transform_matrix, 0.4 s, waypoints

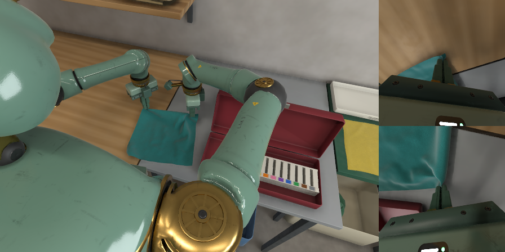R 573 -141 51, 0 -2 -100, 96 28 0, 3. L 581 56 44, -2 0 -100, 74 -68 -2, 2. Base. Camera 9 -239 686, 61 12 -78, 20 -98 1
right matrix: -0.275 0.961 0.004 0.573 0.961 0.275 -0.024 -0.141 -0.024 -0.003 -1.000 0.051; gripper: 0.003
left matrix: 0.678 0.735 -0.024 0.581 0.735 -0.678 -0.003 0.056 -0.019 -0.015 -1.000 0.044; gripper: 0.002
base: 0.000 0.000 0.000

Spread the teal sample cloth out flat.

right matrix: -0.274 0.961 0.033 0.609 0.956 0.276 -0.098 -0.151 -0.103 0.004 -0.995 0.022; gripper: 0.006
left matrix: 0.678 0.735 -0.007 0.620 0.735 -0.678 -0.006 0.062 -0.009 -0.001 -1.000 0.020; gripper: 0.005
